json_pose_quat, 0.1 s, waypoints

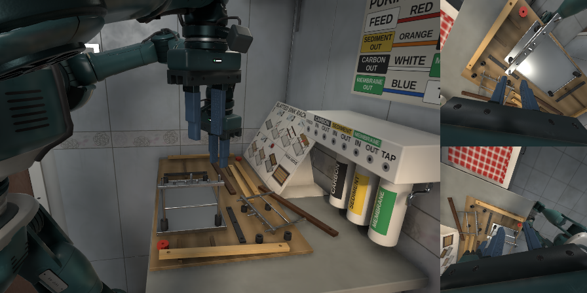R 421 -111 326, 1 0 -100, -78 -63 -1, 38. L 464 88 196, 2 4 -100, -54 84 2, 28. Base. Camera 398 -526 432, 11 95 -31, 99 -10 3
{"right": {"position": [0.421, -0.111, 0.326], "rotation": [0.003, -0.903, 0.430, -0.003], "gripper": 0.038}, "left": {"position": [0.464, 0.088, 0.196], "rotation": [0.013, -0.281, 0.960, 0.017], "gripper": 0.028}, "base": [0.000, 0.000, 0.000]}

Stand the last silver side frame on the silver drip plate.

{"right": {"position": [0.421, -0.110, 0.326], "rotation": [0.002, -0.903, 0.430, -0.001]}, "left": {"position": [0.478, 0.093, 0.195], "rotation": [0.018, -0.363, 0.931, 0.024]}}
